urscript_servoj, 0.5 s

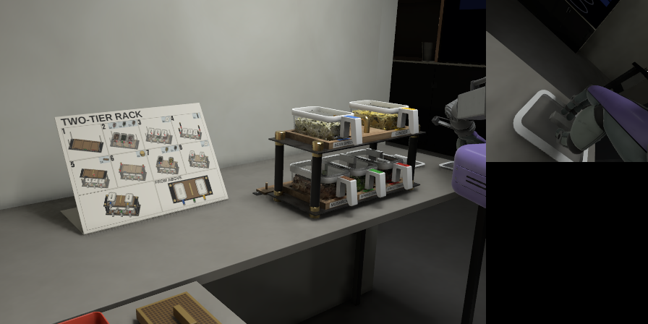R joints 19 76 216 -34 -55 63, 748 -315 829, 0 0 -100, 39 -92 0, 25, tips 15 28 122, 23 69 123, 6 67 123, -9 32 78, -18 32 70. Torso joints 692. Base. Camera -646 791 1274, 94 -20 -27, -21 -98 0
servoj([0.3278, 1.3343, 0.216, -0.5858, -0.9560, 1.0962])
rq_move(185)
set_thumb([0.015, 0.028, 0.122])
set_index([0.023, 0.069, 0.123])
set_middle([0.006, 0.067, 0.123])
set_ring([-0.009, 0.032, 0.078])
set_little([-0.018, 0.032, 0.070])
set_torso([0.692])
set_base([0.000, 0.000, 0.0000])

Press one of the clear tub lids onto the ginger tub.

servoj([0.3278, 1.3315, 0.216, -0.5871, -0.9530, 1.0987])
rq_move(221)
set_thumb([0.015, 0.035, 0.122])
set_index([0.023, 0.064, 0.123])
set_middle([0.006, 0.058, 0.123])
set_little([-0.018, 0.033, 0.071])
